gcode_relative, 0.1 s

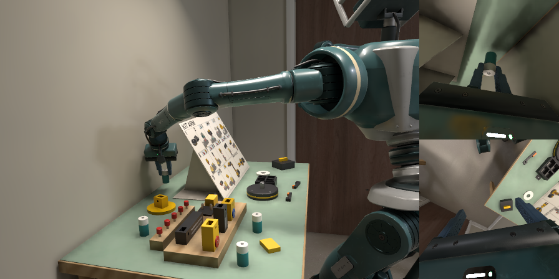R 387 -153 1050, 0 0 -100, 0 100 0, 110. L 583 465 833, 40 -25 -88, 54 84 0, 25. Base. Camera -520 878 1164, 86 -48 -18, -49 -87 -5

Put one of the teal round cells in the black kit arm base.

T2 G91 G1 X-0.9 Y-0.7 Z19.5 A0.0 B0.0 C0.0 S0.2
